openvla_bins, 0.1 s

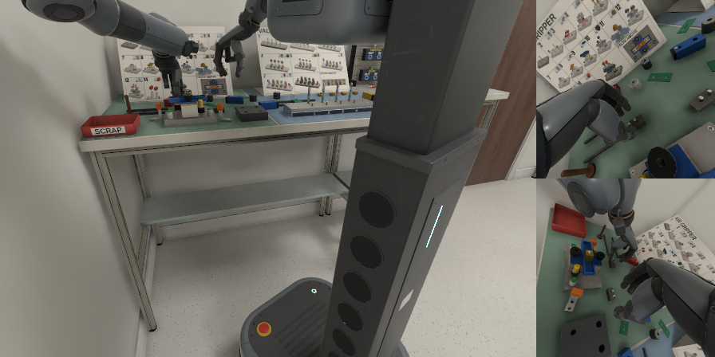R -119 -337 858, -1 88 48, -92 -20 34, 36, tips 17 20 124, 26 73 125, 6 73 125, -13 40 66. L -304 -277 916, 0 88 47, 26 46 -85, 31, tips 17 -23 124, 26 -71 125, 6 -71 124, -13 -41 66. Base. Camera 1104, 1 -88 -48

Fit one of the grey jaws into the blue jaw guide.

128 128 128 128 128 128 97 128 128 128 128 128 128 128 128 128 128 128 128 128 130 129 128 127 128 83 128 128 128 128 128 128 128 128 128 128 128 128 128 128 128
